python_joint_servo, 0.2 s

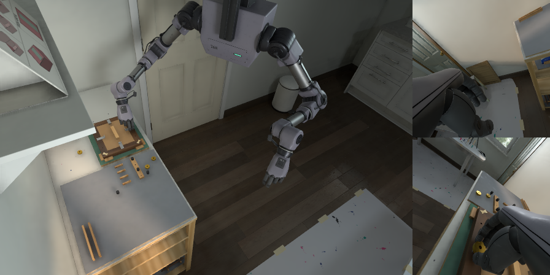R joints -14 41 92 76 -55 -64, 356 -417 57, 2 3 -100, 63 77 4, 15, tips 13 32 124, 22 63 125, 5 62 125, -12 43 56, -28 40 51. L joints -20 42 122 25 -59 24, 402 401 202, 1 -1 -100, -100 1 -1, 34, tips 15 -23 124, 23 -71 125, 5 -71 125, -11 -40 66, -27 -38 60. Torso joints 709. Base. Camera 1126 388 1142, -63 -26 -73, -46 88 8
right.servo_j([-0.247, 0.718, 1.608, 1.332, -0.964, -1.121])
right.gripper.move(0.015)
right.move_thumb(0.013, 0.032, 0.124)
right.move_index(0.022, 0.063, 0.125)
right.move_middle(0.005, 0.062, 0.125)
right.move_ring(-0.012, 0.043, 0.056)
right.move_little(-0.028, 0.040, 0.051)
left.servo_j([-0.356, 0.736, 2.131, 0.439, -1.036, 0.421])
left.gripper.move(0.034)
left.move_thumb(0.015, -0.023, 0.124)
left.move_index(0.023, -0.071, 0.125)
left.move_middle(0.005, -0.071, 0.125)
left.move_ring(-0.011, -0.040, 0.066)
left.move_little(-0.027, -0.038, 0.060)
torso.move(0.709)
base.move(0.000, 0.000, 0.000)

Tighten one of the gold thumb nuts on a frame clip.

right.servo_j([-0.251, 0.718, 1.612, 1.328, -0.957, -1.110])
right.gripper.move(0.001)
right.move_thumb(0.016, 0.041, 0.122)
right.move_index(0.022, 0.059, 0.124)
right.move_middle(0.005, 0.058, 0.124)
right.move_little(-0.027, 0.040, 0.051)
left.move_middle(0.005, -0.071, 0.124)
left.move_little(-0.027, -0.038, 0.059)
